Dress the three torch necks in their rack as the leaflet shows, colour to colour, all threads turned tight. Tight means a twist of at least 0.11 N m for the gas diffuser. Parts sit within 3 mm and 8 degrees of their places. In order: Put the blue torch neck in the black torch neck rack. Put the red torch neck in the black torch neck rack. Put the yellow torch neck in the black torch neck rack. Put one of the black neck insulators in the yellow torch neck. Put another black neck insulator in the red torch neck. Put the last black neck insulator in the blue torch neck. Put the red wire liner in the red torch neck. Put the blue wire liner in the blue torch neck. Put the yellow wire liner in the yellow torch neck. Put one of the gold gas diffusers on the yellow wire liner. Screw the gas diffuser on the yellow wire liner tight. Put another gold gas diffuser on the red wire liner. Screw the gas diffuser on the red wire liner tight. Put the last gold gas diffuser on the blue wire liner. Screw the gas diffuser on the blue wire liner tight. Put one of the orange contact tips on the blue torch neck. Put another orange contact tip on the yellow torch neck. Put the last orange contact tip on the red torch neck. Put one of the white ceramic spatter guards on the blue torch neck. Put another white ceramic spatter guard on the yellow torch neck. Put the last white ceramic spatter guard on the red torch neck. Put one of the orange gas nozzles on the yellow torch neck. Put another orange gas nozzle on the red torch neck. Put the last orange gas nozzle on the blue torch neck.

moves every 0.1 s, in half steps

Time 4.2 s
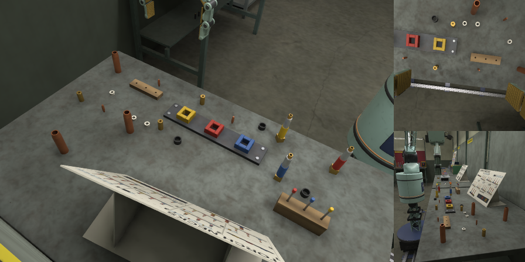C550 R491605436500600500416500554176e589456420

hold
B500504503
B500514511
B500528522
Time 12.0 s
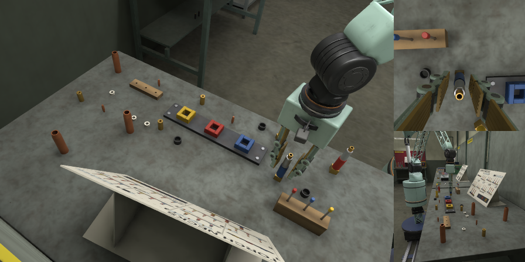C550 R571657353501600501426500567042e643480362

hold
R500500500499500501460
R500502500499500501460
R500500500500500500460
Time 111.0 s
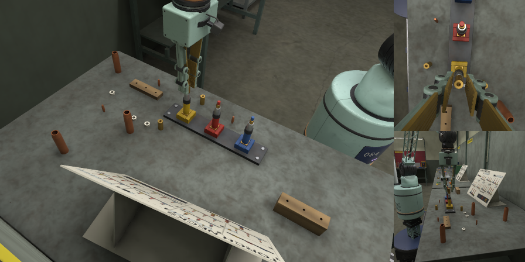C550 R502634409500600500446500416027e588469416

R501500501500416500500
R500500500500422500473
R500500500500450500500
hold
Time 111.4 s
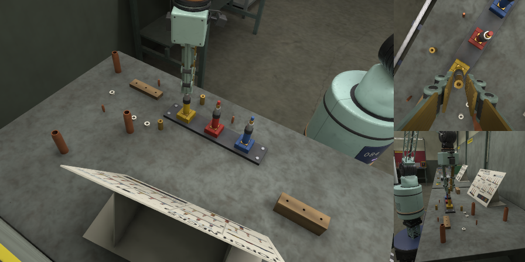C550 R502634409500600500489500401027e588469416

hold
hold
hold
hold
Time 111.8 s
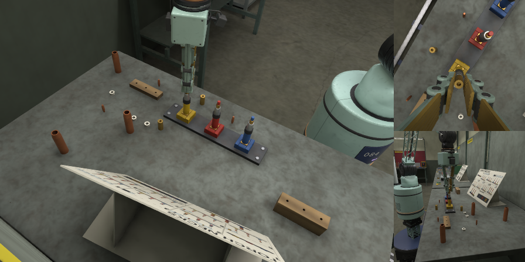C550 R502634409500600500488500401017e588469416

hold
hold
hold
R500500500500504500500
R500500500500534500500
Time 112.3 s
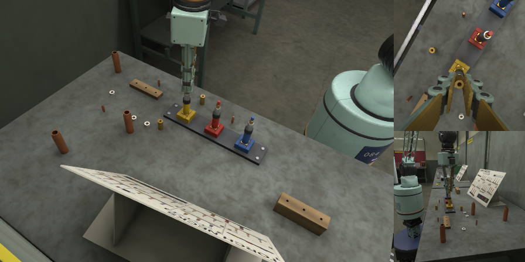C550 R502634409500600500485500401016e588469416

R500500500500566500500
R499500501500584500500
R499500501500586500500
R500500500500586500500
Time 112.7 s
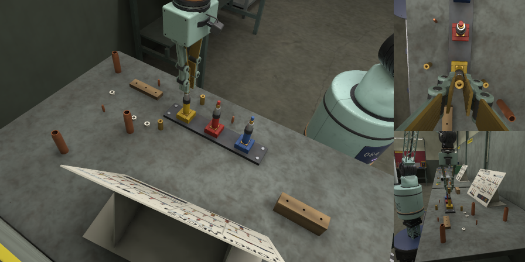C550 R501634410500600500433500426016e588469416

R500500500500586500500
R501500499500586500500
R500500500500586500500
R500500500500586500500
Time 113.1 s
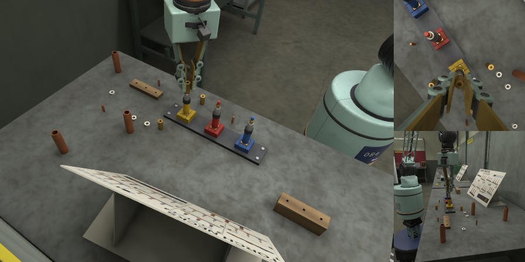C550 R501634409499600500402499479016e588469416

R500500500499586499500
R500500500499588499500
R500500500500588500500
R500500500500586500500
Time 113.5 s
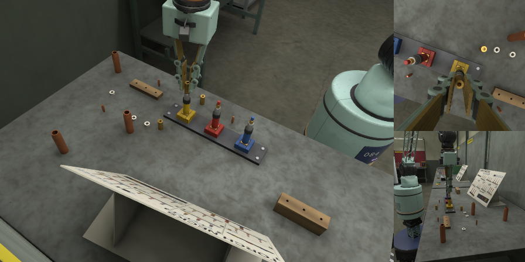C550 R501634410500600500409500541016e588469416

R500500500500586500500
R500500500500586500500
R501500499500586500500
R501500499499586499500
